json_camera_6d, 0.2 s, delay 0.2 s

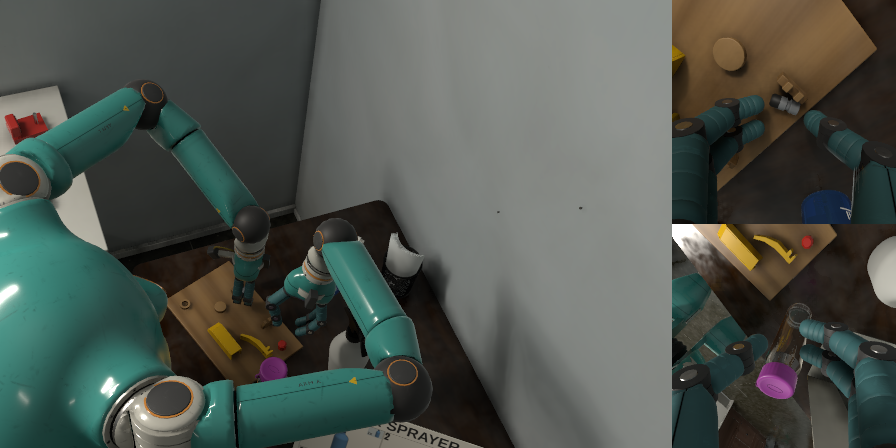R -85 181 1578, -36 66 66, 93 24 26, 26, tips 0 -22 146, 12 21 147, -12 21 147. L -188 133 1810, -12 56 82, 16 -80 58, 32, tips 0 25 145, 12 -24 146, -12 -24 147. Base. Camera 2300, 11 -56 -82
{"right": {"position": [-0.085, 0.181, 1.578], "rotation": [-0.014, -0.708, 0.706, 0.933, 0.245, 0.264], "gripper": 0.026, "thumb": [0.000, -0.022, 0.146], "index": [0.012, 0.021, 0.147], "middle": [-0.012, 0.021, 0.147]}, "left": {"position": [-0.188, 0.133, 1.810], "rotation": [-0.979, -0.202, -0.002, 0.164, -0.801, 0.576], "gripper": 0.032, "thumb": [0.000, 0.025, 0.145], "index": [0.012, -0.024, 0.146], "middle": [-0.012, -0.024, 0.147]}, "base": [0.000, 0.000, 0.000]}

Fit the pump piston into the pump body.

{"right": {"position": [-0.085, 0.181, 1.578], "rotation": [-0.014, -0.708, 0.706, 0.933, 0.245, 0.264], "gripper": 0.026, "thumb": [0.000, -0.022, 0.146], "index": [0.012, 0.021, 0.147], "middle": [-0.012, 0.021, 0.147]}, "left": {"position": [-0.188, 0.137, 1.815], "rotation": [-0.980, -0.201, 0.007, 0.168, -0.800, 0.577], "gripper": 0.032, "thumb": [0.000, 0.025, 0.145], "index": [0.012, -0.024, 0.146], "middle": [-0.012, -0.023, 0.147]}, "base": [0.000, 0.000, 0.000]}
